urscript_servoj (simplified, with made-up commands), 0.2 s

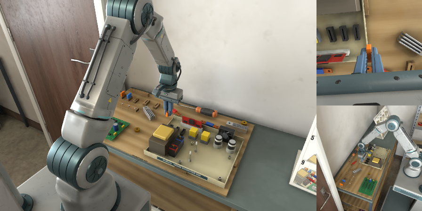R joints -2 35 5 107 -4 38 6, 553 52 78, 0 0 -100, -7 100 0, 8. Torso joints 556. Base. Camera -158 -390 702, 67 47 -57, 56 -83 -2
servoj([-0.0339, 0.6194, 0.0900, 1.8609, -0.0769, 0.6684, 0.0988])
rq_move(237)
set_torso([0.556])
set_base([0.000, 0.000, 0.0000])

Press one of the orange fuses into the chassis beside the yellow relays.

servoj([0.0654, 0.5958, 0.0880, 1.9175, -0.0797, 0.6375, 0.0035])
rq_move(255)
set_base([0.000, 0.000, 0.0002])
